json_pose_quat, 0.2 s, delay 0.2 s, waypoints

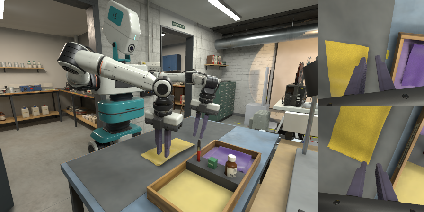R 524 -133 71, -11 12 -99, 97 23 -8, 22. L 534 112 70, -12 -12 -99, 96 23 -14, 21. Base. Camera 892 -532 364, -68 70 -20, 72 70 -1
{"right": {"position": [0.524, -0.133, 0.071], "rotation": [0.083, -0.622, -0.779, -0.012], "gripper": 0.022}, "left": {"position": [0.534, 0.112, 0.070], "rotation": [0.009, -0.616, -0.783, 0.085], "gripper": 0.021}, "base": [0.000, 0.000, 0.000]}

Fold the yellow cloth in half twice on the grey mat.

{"right": {"position": [0.519, -0.133, 0.091], "rotation": [0.058, -0.574, -0.816, -0.039]}, "left": {"position": [0.534, 0.109, 0.090], "rotation": [-0.015, -0.572, -0.817, 0.069]}}
